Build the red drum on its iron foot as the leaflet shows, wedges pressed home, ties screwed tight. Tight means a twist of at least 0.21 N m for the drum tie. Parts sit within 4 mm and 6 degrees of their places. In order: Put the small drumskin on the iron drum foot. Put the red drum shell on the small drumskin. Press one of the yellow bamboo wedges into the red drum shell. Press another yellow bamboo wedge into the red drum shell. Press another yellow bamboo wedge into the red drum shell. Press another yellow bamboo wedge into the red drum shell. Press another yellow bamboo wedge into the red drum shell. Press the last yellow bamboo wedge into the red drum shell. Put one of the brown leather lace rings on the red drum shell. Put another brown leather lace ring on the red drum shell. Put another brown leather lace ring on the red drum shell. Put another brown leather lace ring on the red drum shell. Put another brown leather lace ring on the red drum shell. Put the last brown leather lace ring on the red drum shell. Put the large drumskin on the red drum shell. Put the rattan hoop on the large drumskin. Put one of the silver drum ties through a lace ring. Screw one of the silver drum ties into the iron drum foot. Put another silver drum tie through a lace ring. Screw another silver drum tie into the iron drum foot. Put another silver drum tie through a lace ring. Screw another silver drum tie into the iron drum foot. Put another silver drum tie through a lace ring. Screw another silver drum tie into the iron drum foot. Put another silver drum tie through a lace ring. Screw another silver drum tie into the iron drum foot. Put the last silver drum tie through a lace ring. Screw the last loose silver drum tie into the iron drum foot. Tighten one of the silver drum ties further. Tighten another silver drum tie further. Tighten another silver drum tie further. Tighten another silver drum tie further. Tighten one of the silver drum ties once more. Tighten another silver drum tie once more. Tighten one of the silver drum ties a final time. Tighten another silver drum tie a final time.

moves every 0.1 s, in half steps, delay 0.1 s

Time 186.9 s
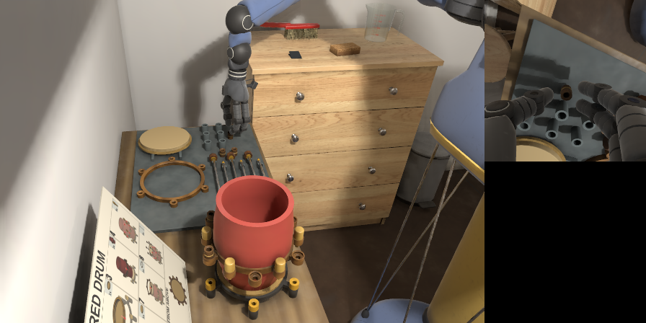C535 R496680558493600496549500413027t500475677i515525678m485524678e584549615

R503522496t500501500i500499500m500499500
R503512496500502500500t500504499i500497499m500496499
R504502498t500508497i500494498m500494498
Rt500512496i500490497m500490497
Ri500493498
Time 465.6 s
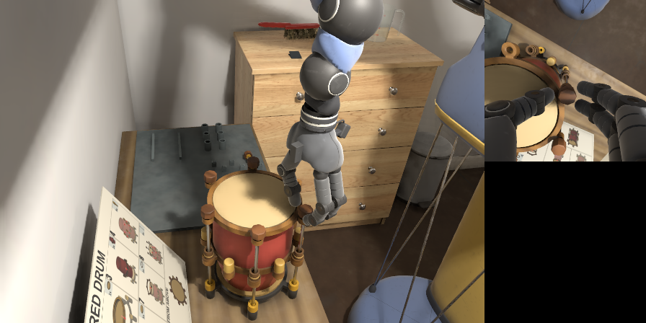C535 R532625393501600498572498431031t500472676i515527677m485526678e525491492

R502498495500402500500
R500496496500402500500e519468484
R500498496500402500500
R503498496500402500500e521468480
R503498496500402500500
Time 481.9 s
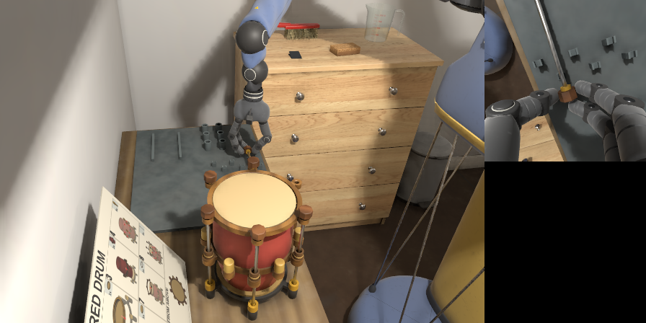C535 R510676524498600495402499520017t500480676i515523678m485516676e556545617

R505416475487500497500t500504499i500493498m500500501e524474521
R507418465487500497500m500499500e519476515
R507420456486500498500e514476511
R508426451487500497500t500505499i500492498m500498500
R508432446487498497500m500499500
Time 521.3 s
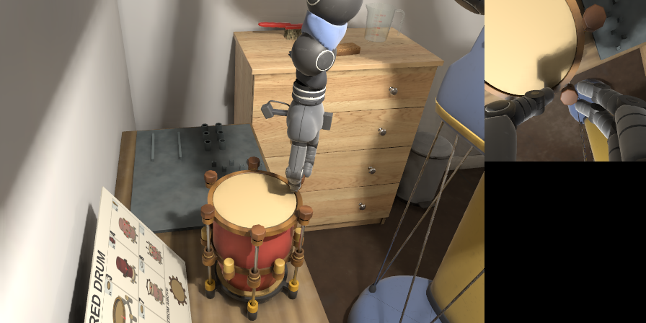C535 R532626417501600499530500595032t500472677i515526678m485526678e529479509

hold
Rt500508500i500492500m500491500
Rt500502500i500499500m500498500
Rt500505499i500496499m500495499
Rt500507497i500494498m500493497
Rt500510496i500492497m500491497
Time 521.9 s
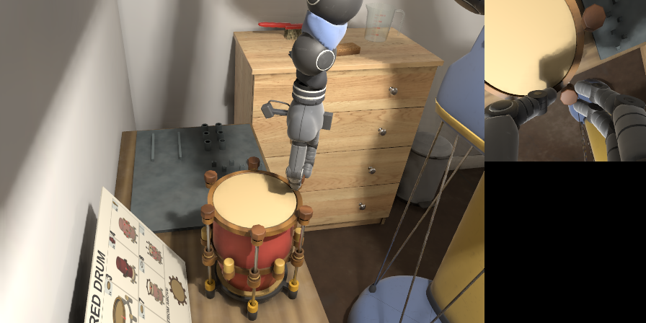C535 R532626417502600499530500595024t500477676i515523678m485523678e529479509

hold
Rt500508498i500492498m500490497
Rt500507498m500490497
R501498497500512500500
R501498497500532500500i500492498m500489497
R502498499500558500500e492518511
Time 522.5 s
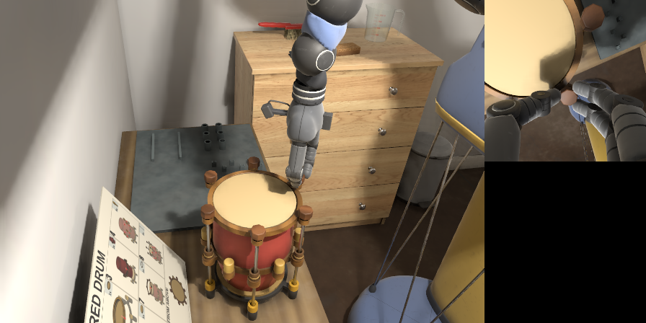C535 R532626418502600500536500593016t500482675i515520677m485522678e528480510

R500498500500580500500
R500498500500594500500m500490497
R502498499500598500500e484530517
R502498499500598500500
R502498499500598500500
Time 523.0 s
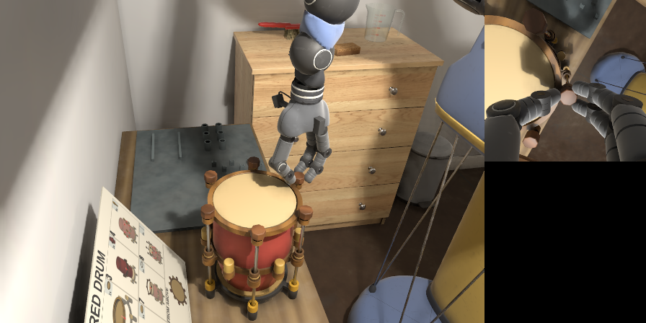C535 R531626418502600499591499541016t500482675i515520677m485521678e525486514

R504498500500600500500e486530516
R504498500500598500500
R504498498500598500500
R504498498500598500500e490528512
R505498497500598500500
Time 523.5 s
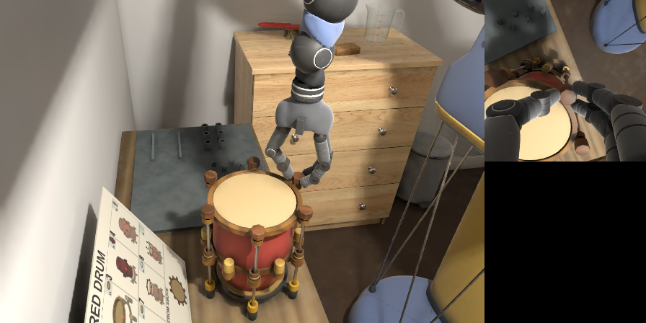C535 R531626419501600498588498453016t500481675i515519677m485520678e522493518

R505498497500600500500
R504498495500600500500e490524507
R504498495500598500500t500509497i500495498m500492497
R504498495500598500500
R504498495500596500500e490526507
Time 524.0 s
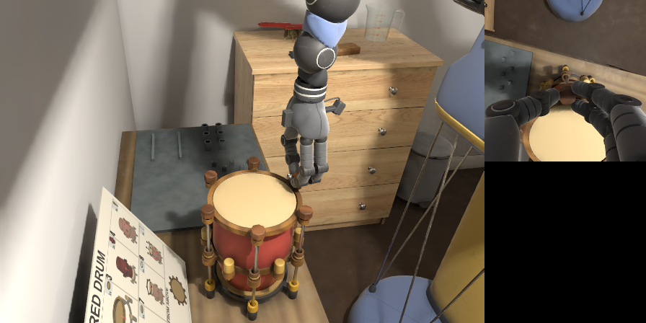C535 R532626420501600499517498402016t500481675i515518677m485520678e520500520

R504498495500580500500
R504498494500558500500
R502498495500532500500
hold
R503498496
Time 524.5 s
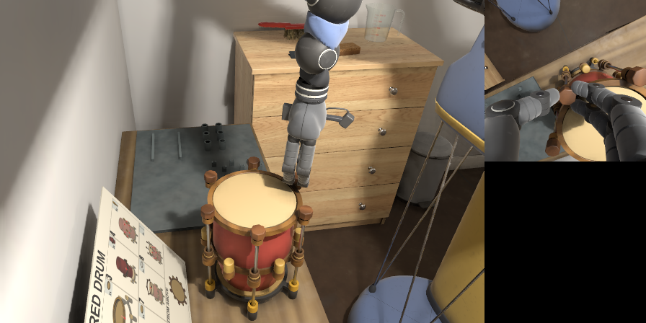C535 R533626419501600499465499406016t500480675i515518677m485520678e518503520

hold
Rt500507497i500497499m500495498
Rt500502500i500499500m500499500
R503496496t500499500i500501500m500501500
Rt500498500i500502500m500502500
R503498496t500497500i500504500m500504500
Rt500496500i500505500m500505500
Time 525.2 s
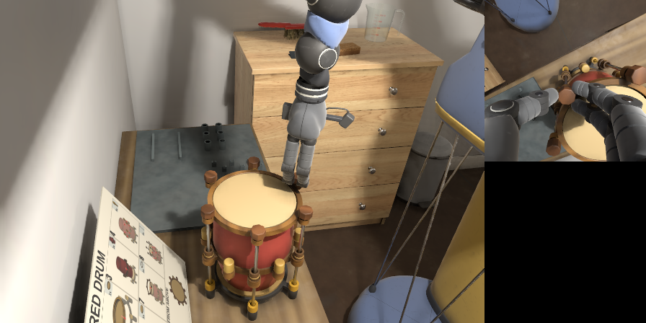C535 R533626419501600499465499406021t500477676i515520677m485521678e518502520

hold
hold
Rt500498500i500502500
Ri500502500m500501500
R502492499500498500500
R498472496500492500500t500499500i500502500m500501500e506482508
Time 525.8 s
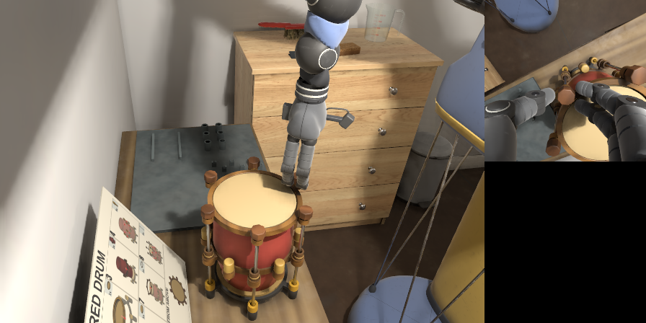C535 R533626419501600499465499406030t500473676i515525677m485526678e519502520

R491454491500478500500e512466505
R477462481501450502500i500501500e511468495
R464480474501426502500e507478483
R456488471500414500500e507482478
R454488472500412500500e509478478
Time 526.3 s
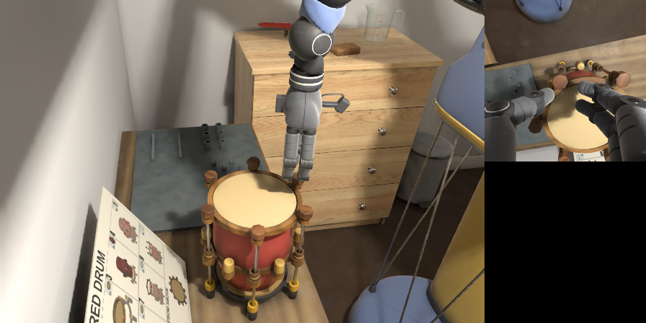C535 R526619415501600499507499400032t500472676i515527677m485527678e521494517

R456490471500412500500e509478473
R458488470501412502500e510478470
R458488470499414503500e510478468
R458492470499412503500e510480466
R456494471500412500500e510480463
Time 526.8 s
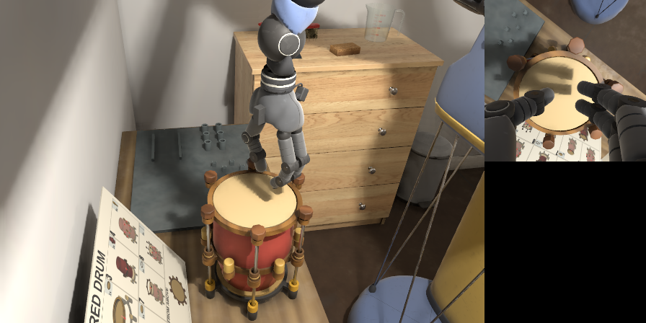C535 R513616408501600499578498437032t500472676i515527677m485527678e524487509

R456498471500412500500e520468452
R455500469499412503500e523466448
R455500469499410503500e520474447
R457504468498408501500e516484444
R454506467498408501500
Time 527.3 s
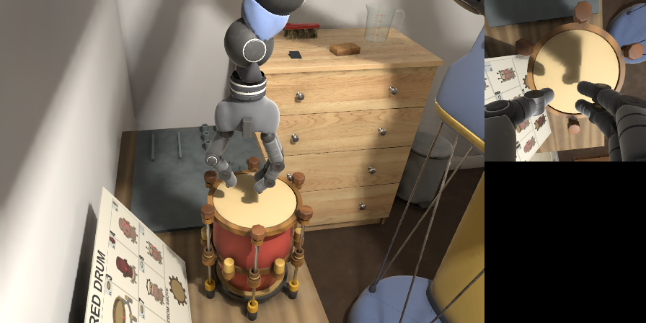C535 R501617400502600499599498516032t500472676i515527677m485527678e530480494

R454506467499408503500
R454508467499406503500
R457512468499408503500e518498435
R459520472499414503500e516504435
R474526480498442501500e500522460
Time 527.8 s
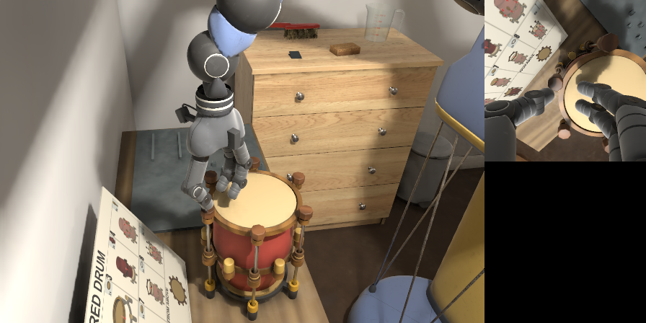C535 R488620392502600500552499585032t500472676i515527677m485527678e535478477

R490532489498474501500e480542492
R499524498e477538507
Re487522505
hold
hold
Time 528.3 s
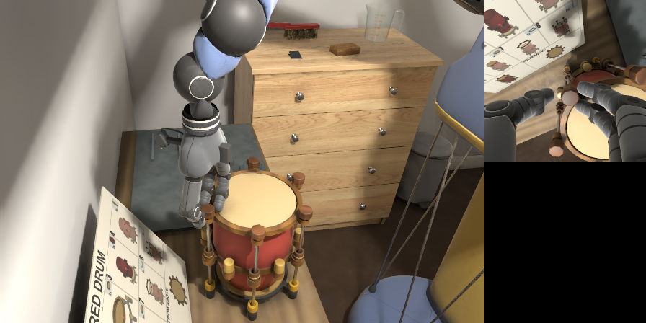C535 R485626390502600499535500594032t500472676i515527677m485527678e532483477

hold
hold
Rt500505500i500496500m500495500
Rt500511500i500490500m500489500e493514499
Ri500490501
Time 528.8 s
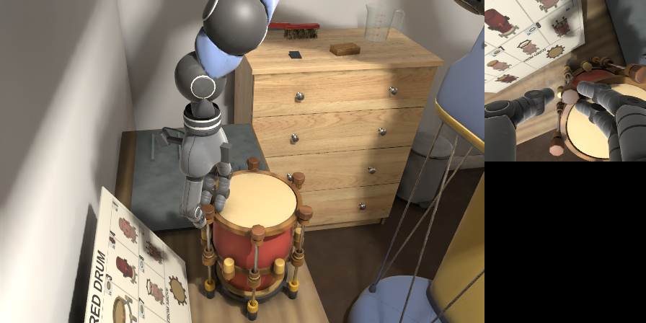C535 R485626390501600499536500593028t500475676i515525677m485525678e532483477

Rt500498500i500501500m500500499e491516500
Rt500498499i500500499m500498498
Rt500504497i500496497m500495497
R502498499500506500500t500508496i500494497m500492497
R502498499500524500500t500509497i500491497m500489497
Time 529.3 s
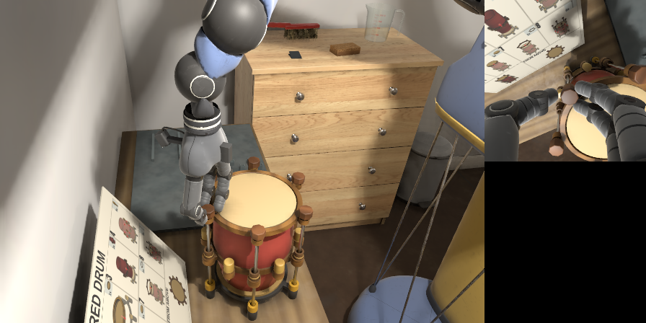C535 R485626390501600499536500593019t500481674i515523678m485523678e531484478

R502498499500548500500
R500496500500576500500
R500498500500596500500
R503498501500604500500e474546520
R503498501500604500500
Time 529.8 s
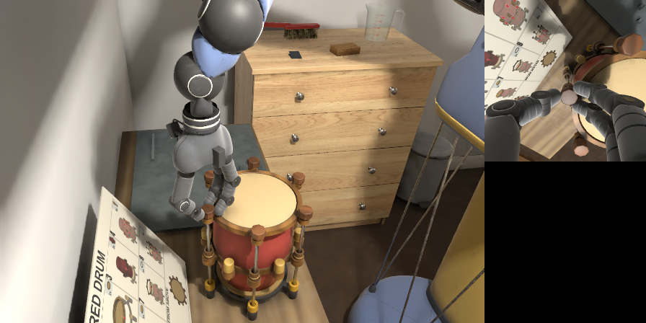C535 R484626391501600499583500555016t500482674i515521677m485521678e525493485

R504498500500604500500
R504498500500604500500m500492497
R506498499502606499500e481544512
R506498499502604499500
R507498496500604500500
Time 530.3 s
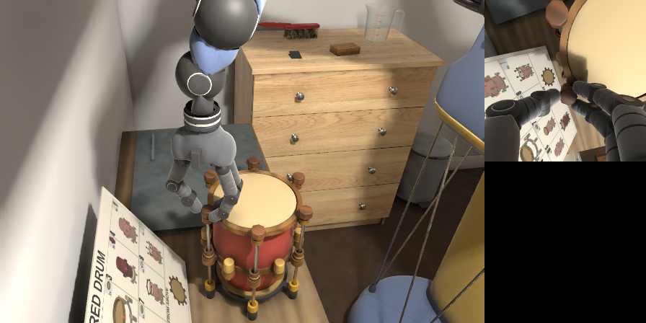C535 R485626392501600499593499463016t500481675i515520677m485520677e520503491

R507498496500604500500t500508497i500495499e484548513
R507498496499602498500e488540511
R508498498499600498500t500510496m500497499e488538508
R508500498500600500500e489538505
R509500495500600500500e490540503
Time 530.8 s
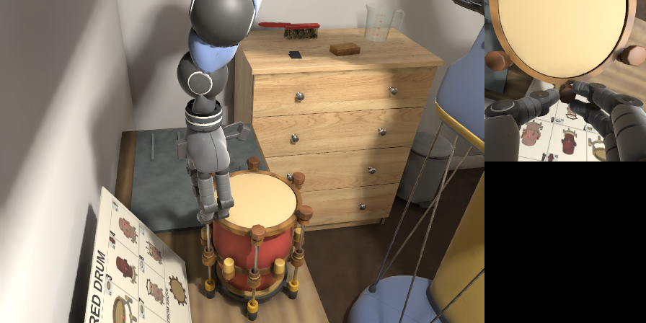C535 R485626392501600498525498403016t500480675i515519677m485518677e517513495

R508498494500600500500e491540500
R508498494500596500500e493534495
R505500493500582500500e499508494
R505500493500562500500i500498499m500495499e506480490
R504498494500536500500e506480490
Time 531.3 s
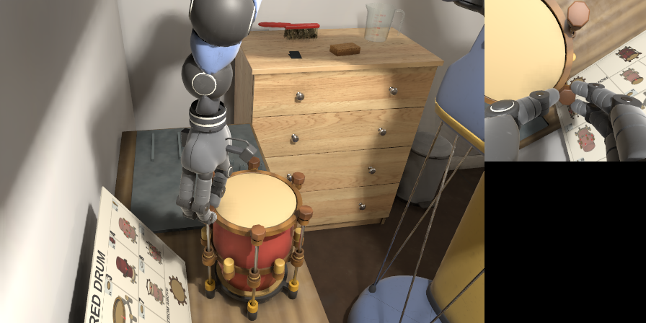C535 R486626392500600499445499416016t500480675i515518677m485520677e516515494

hold
Rt500512496m500492498
R503498496i500499500
Rt500509497m500494499
Rt500503499i500499500m500498499e502496495
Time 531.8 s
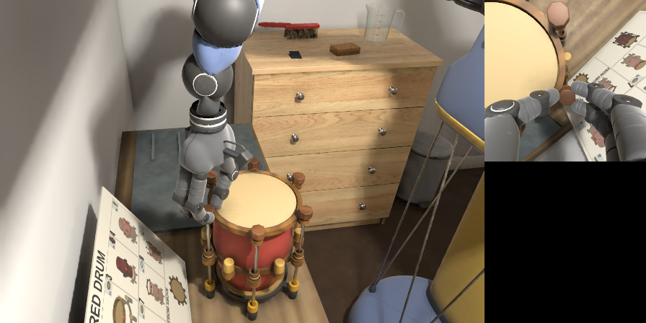C535 R486626392500600499437499422016t500480675i515518677m485520678e517514494

Rt500499500i500501500m500501500e504490494
Rt500498500i500502500m500502500
Rt500497500i500504500m500504500
Rt500497500i500504500m500504500
hold
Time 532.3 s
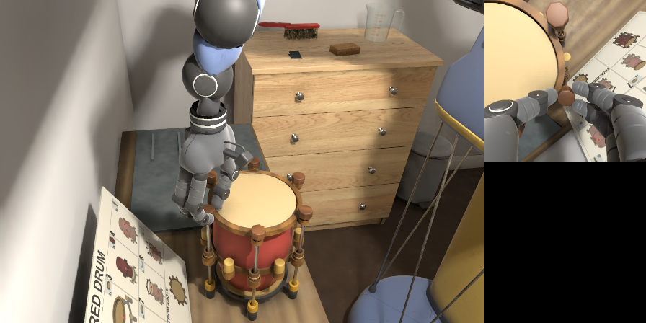C535 R486626391500600499437499422023t500476676i515520677m485523678e517512493

hold
R504494498t500498500i500503500m500502500
R504474500500494500500i500504501
R507454505500484500500t500498501
R513452520500454500500t500498501i500503501e510456520
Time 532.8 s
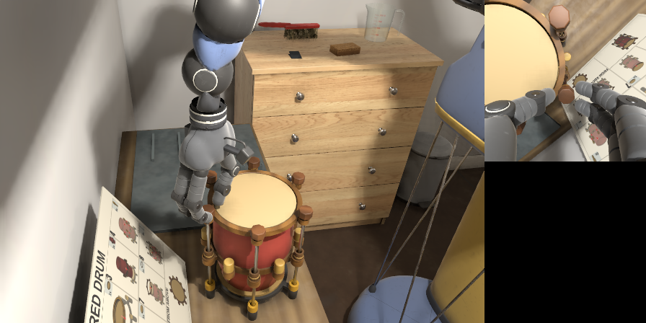C535 R487622392500600498441499419030t500473676i515525677m485526678e518509495

R522464534500422500500e512450528
R525470539500404500500e512452532
R524474542502400499500e513454534
R523476540502400499500e514454531
R523478540502400499500e516454532
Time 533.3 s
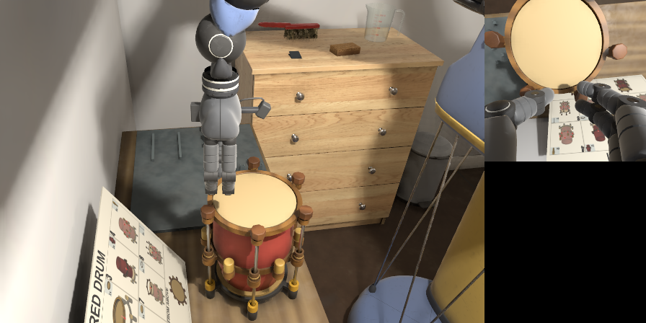C535 R492614402500600498522498402032t500472677i515527678m485526678e522494504

R525482541502400499500e517456529
R525486539500400500500e517460529
R525492539500400500500e516462528
R523498540502398499500e516466523
R523504540502400499500e514470520
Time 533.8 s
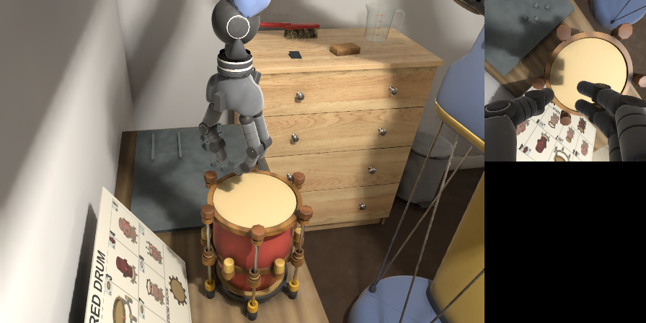C535 R498612414501600498592499461032t500472677i515527678m485526678e527482513

R525510539500400500500e514472520
R525514539500400500500e514474518
R525518539500400500500e513478516
R524520537500400500500e513480512
R525520536500400500500e511484512
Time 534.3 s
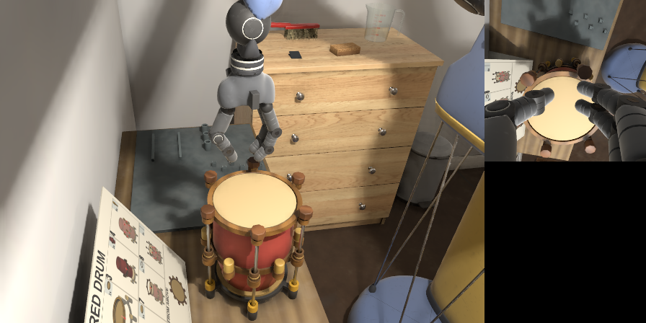C535 R504616425501600499586499551032t500472677i515527678m485526678e531474517

R524526533500410500500e491516527
R521532528500424500500e475544535
R512536519500454500500e477542521
R505532506500482500500e485528501
R504518498e490518494
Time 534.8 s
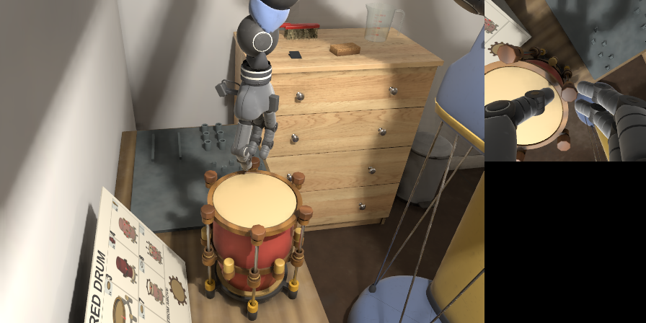C535 R508625431502600499546500589032t500472677i515527678m485526678e529480522

R503504496e495510498
Re497506499
hold
hold
hold
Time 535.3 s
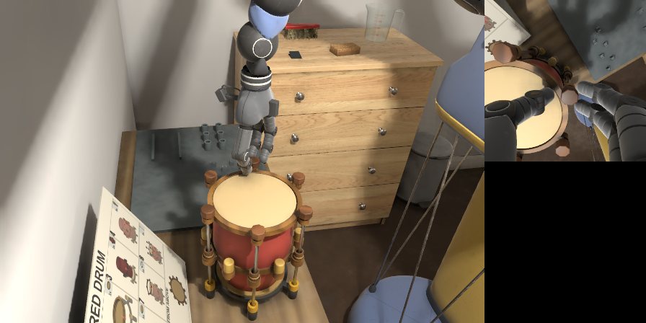C535 R508626431501600499546500589032t500472677i515527678m485526678e528480522

hold
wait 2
Rt500508500i500493500m500493500
Rt500501500i500499500m500500501
Rt500505498i500497499m500497499
Rt500507497i500495498m500495498
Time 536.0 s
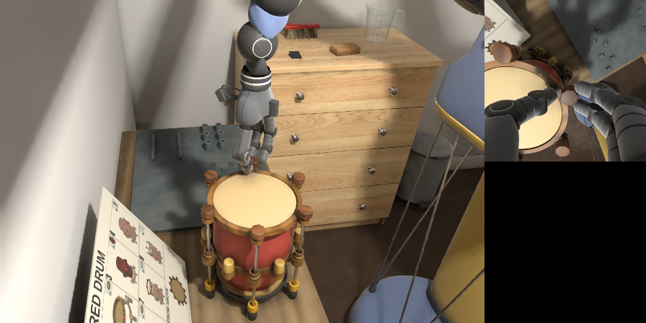C535 R508626431501600499546500589026t500476676i515524678m485525678e528480522

R502498499t500511496i500492498m500491497
Ri500493498
Rt500507498i500492498m500491497
hold
R501496497501510502500m500491497
R502496499500532500500t500507498m500490498
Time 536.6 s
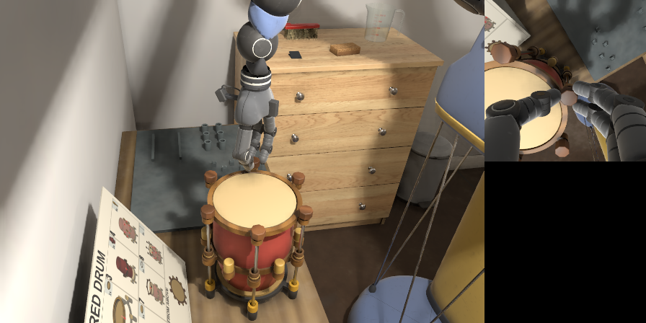C535 R508626431501600499547500588017t500482674i515520677m485523677e528480522

R502496499500556500500
R500496500500580500500
R500498500500594500500e487532518
R503498501500598500500
R503498501500600500500
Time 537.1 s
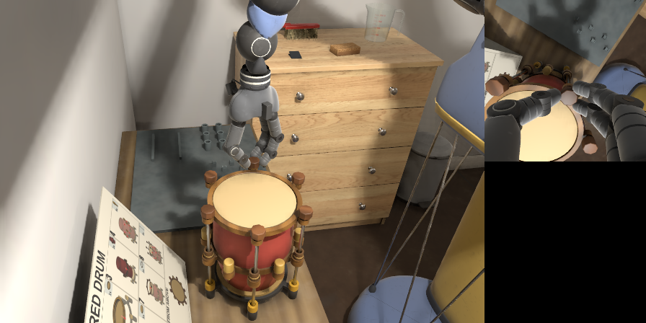C535 R507626432501600499591499542016t500483675i515520677m485522678e525487527

R504498500500600500500e486534516
R504498500500598500500
R504498498500598500500e488532515
R504498498500600500500
R505498497500600500500e489532514
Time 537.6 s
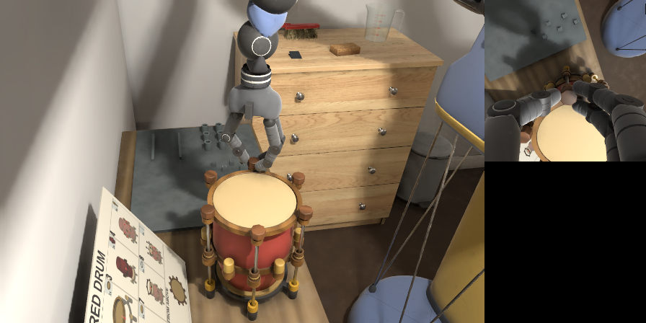C535 R508626433501600498589499454016t500482675i515520677m485522678e522495532

R505498497499600498500
R504498495499598498500e492528511
R504498495500598500500
R504498495500600500500
R504498494500600500500e490528507
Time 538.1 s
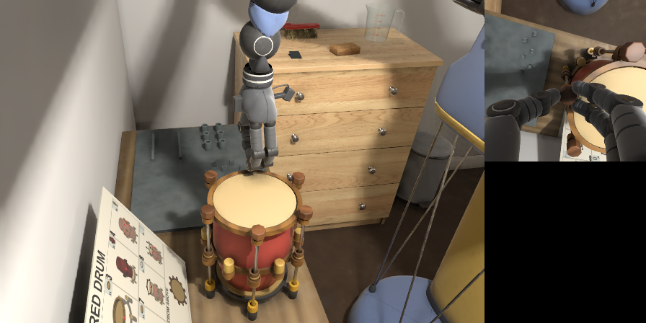C535 R509626433500600498517498402016t500481675i515519677m485521678e520502535

R504498494500596500500
R504498494500580500500e494520501
R504498495500562500500t500510496i500496499m500495498e500502500
R504498495500534500500
R503498496500512500500
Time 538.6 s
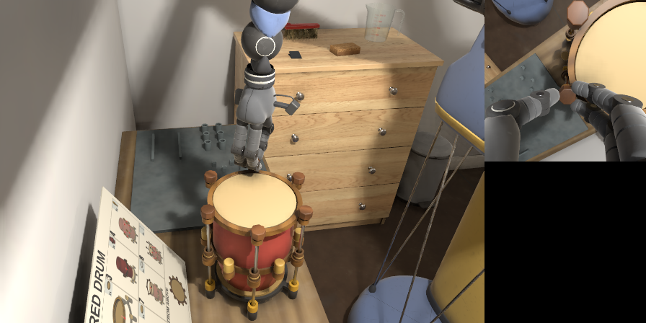C535 R509626433500600499448499415016t500480675i515518677m485519677e520504535

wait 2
Rt500505498i500498500m500497499
Rt500499500i500499500m500499500
Rt500498500i500502500m500502500
R503498496t500498500i500503500m500503500
Rt500497500i500504500m500505500
Rt500497500i500504500
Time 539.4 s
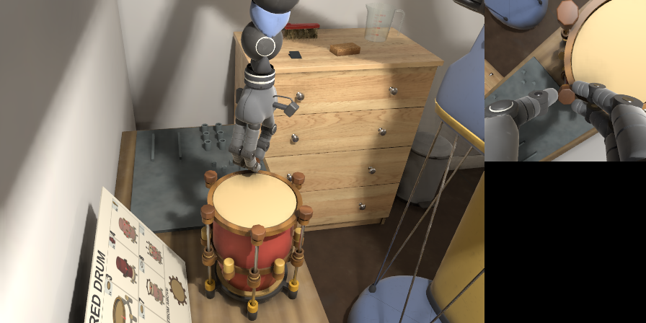C535 R509626432500600499446499416022t500477676i515520677m485522678e520504535

Rm500503500
Rt500498500i500503500m500502500
R503484496500496500500t500498500m500502500e504488498
R503462492500488500500i500503501
R502454479500464500500t500498501
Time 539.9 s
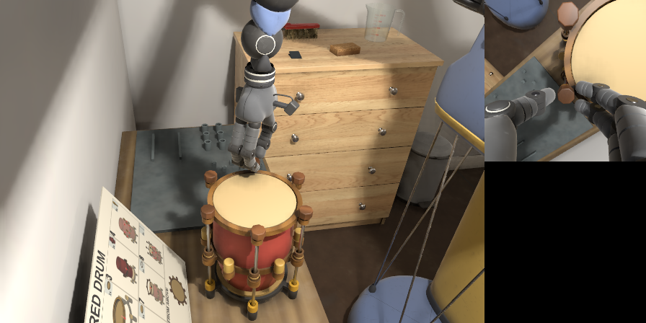C535 R509623432500600499449499414030t500473676i515525677m485526678e520501535

R502468461501430502500e505472466
R503484449501408502500e505472448
R502488443500400500500e506472445
R501488445500400500500e508474444
R501486445500400500500e509472444
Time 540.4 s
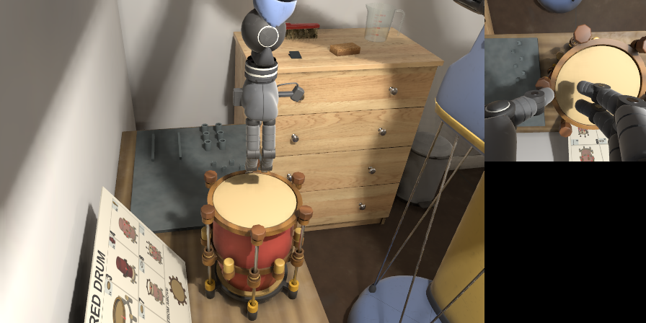C535 R509618419501600499527498404032t500472677i515526678m485526678e522492522

R503488445500400500500e510474441
R503490445498400501500e512474440
R501494445498400501500e514474439
R501496445500400500500e515476436
R502498443501400502500e515478434
